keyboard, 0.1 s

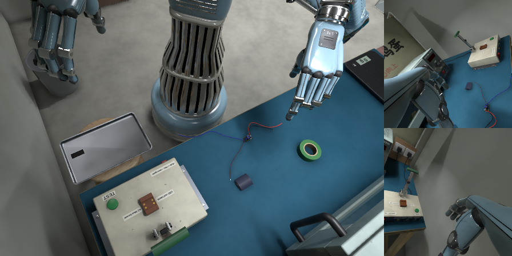R -172 337 346, 0 100 0, -25 0 -97, 108, tips 16 23 126, 25 155 127, 7 155 127, -11 156 122, -28 156 103. L 279 439 351, 0 100 0, 25 0 97, 87, tips 16 -23 126, 19 -155 127, 5 -97 117, -12 -103 120, -25 -118 119. Camera 1393, 7 87 48, 100 -8 0

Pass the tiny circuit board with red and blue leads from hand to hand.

L> x14 ring -1 0 1 little -2 -1 -15
